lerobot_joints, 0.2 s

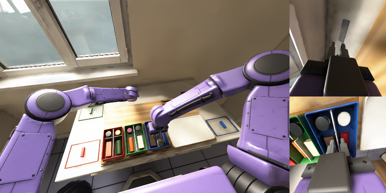R joints 132 31 39 135 -63 -57 99, 335 -129 65, 0 0 -100, 0 -100 0, 20. L joints 108 0 49 75 -99 -55 20, 668 -19 95, 71 0 -71, -71 0 -71, 20. Torso joints 719. Base. Camera 128 -16 635, 67 -14 -73, -21 -98 0
{"right_j1.pos": 131.8, "right_j2.pos": 31.1, "right_j3.pos": 39.0, "right_j4.pos": 135.0, "right_j5.pos": -63.3, "right_j6.pos": -56.8, "right_j7.pos": 98.6, "right_grip.pos": 21, "left_j1.pos": 108.0, "left_j2.pos": -0.4, "left_j3.pos": 49.0, "left_j4.pos": 75.4, "left_j5.pos": -99.1, "left_j6.pos": -55.0, "left_j7.pos": 19.9, "left_grip.pos": 21, "t1.pos": 719.4, "forward.pos": 0.0, "left.pos": 0.0, "turn_left.pos": 0.0}

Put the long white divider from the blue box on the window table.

{"right_j1.pos": 131.9, "right_j2.pos": 31.1, "right_j3.pos": 39.1, "right_j4.pos": 135.0, "right_j5.pos": -63.2, "right_j6.pos": -56.8, "right_j7.pos": 98.6, "right_grip.pos": 22, "left_j1.pos": 109.2, "left_j2.pos": 0.1, "left_j3.pos": 49.3, "left_j4.pos": 76.8, "left_j5.pos": -98.1, "left_j6.pos": -55.8, "left_j7.pos": 19.9, "left_grip.pos": 21, "t1.pos": 719.3, "forward.pos": 0.0, "left.pos": 0.0, "turn_left.pos": 0.0}
